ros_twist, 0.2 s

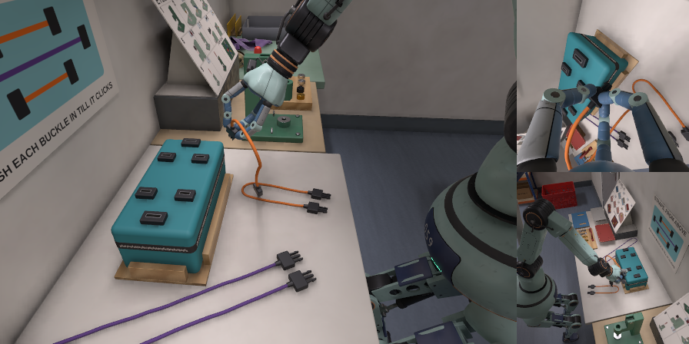R 469 -132 161, 58 19 -79, -81 8 -57, 11, tips 0 -20 145, 1 1 138, -16 12 145. Base. Camera 374 465 499, 6 -79 -61, -100 -7 0

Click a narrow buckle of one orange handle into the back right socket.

twist: {linear: {x: 0.064, y: 0.065, z: 0.036}, angular: {x: 1.23, y: 0.30, z: 0.34}}
gripper: {position: 0.000}
thumb: {thumb_x: 0.000, thumb_y: 0.000, thumb_z: 0.000}
index: {index_x: 0.000, index_y: 0.000, index_z: 0.000}
middle: {middle_x: 0.000, middle_y: 0.000, middle_z: 0.000}
cmd_vel: {linear: {x: 0.000, y: 0.000}, angular: {z: 0.00}}
